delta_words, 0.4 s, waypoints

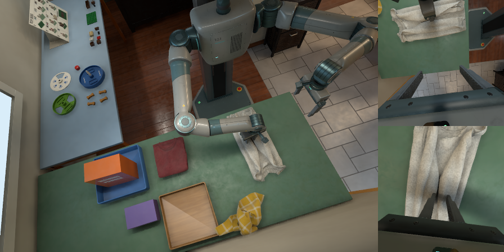R 172 1213 391, 0 100 -1, -92 0 -39, 34. L 412 980 490, 0 100 0, -30 0 95, 120. Base. Camera 1244, -15 91 38, 99 16 0

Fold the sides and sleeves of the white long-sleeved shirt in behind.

R left 1 down 1 near 1 tipaway 0 close 17 L right 0 B500500500
